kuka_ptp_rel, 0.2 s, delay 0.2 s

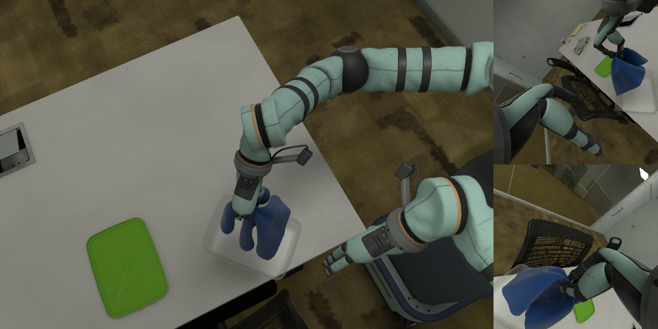R joints 69 51 -23 78 104 -101 22, 625 -243 309, 0 0 -100, 78 63 0, 3, tips 19 21 104, 18 38 104, 4 35 103. L joints 129 29 -89 86 114 -93 114, 505 -82 381, 0 0 -100, -100 0 0, 81, tips 13 10 103, 18 -89 104, 3 -89 105. Torso joints 230. Camera 694 -42 1121, -12 -33 -94, -90 44 -4

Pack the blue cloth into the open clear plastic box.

R: PTP_REL {A1 -3.65, A2 -1.53, A3 -0.15, A4 0.09, A5 -4.26, A6 4.21, A7 -2.19}
R: GRIP(0.0)
